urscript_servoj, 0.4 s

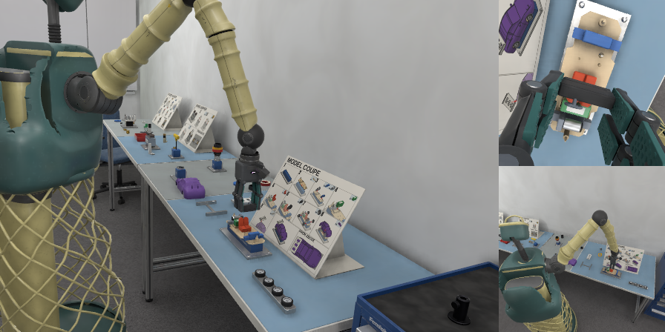R joints 170 42 -71 117 -7 -20 50, 215 -784 992, 1 0 -100, -86 50 -1, 49. Torso joints 757. Base. Camera -867 -1480 1472, 81 52 -26, 55 -83 6
servoj([2.9635, 0.7271, -1.2418, 2.0473, -0.1142, -0.3469, 0.8797])
rq_move(143)
set_torso([0.757])
set_base([0.000, 0.000, 0.0000])

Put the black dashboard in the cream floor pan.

servoj([2.8858, 0.7929, -1.2296, 2.0102, 0.0297, -0.2950, 0.7374])
rq_move(170)
set_torso([0.756])
set_base([0.000, 0.000, -0.0004])
